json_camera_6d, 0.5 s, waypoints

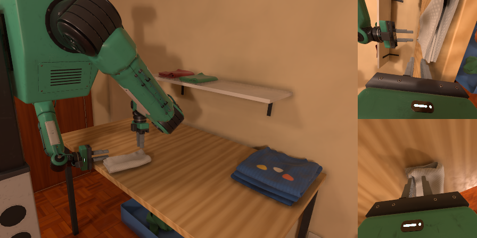R -196 133 1220, -1 99 16, 55 14 -82, 24. L -358 173 1173, 83 -9 55, -9 95 28, 18. Base. Camera 584, 4 -95 -32
{"right": {"position": [-0.196, 0.133, 1.220], "rotation": [0.836, -0.081, 0.543, 0.549, 0.144, -0.823], "gripper": 0.024}, "left": {"position": [-0.358, 0.173, 1.173], "rotation": [0.552, 0.284, -0.784, -0.090, 0.955, 0.283], "gripper": 0.018}, "base": [0.000, 0.000, 0.000]}

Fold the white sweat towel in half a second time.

{"right": {"position": [-0.117, 0.119, 1.099], "rotation": [0.834, -0.105, 0.542, 0.548, 0.278, -0.789], "gripper": 0.024}, "left": {"position": [-0.409, 0.177, 1.109], "rotation": [0.553, 0.284, -0.783, -0.189, 0.958, 0.215], "gripper": 0.018}, "base": [0.000, 0.000, 0.000]}
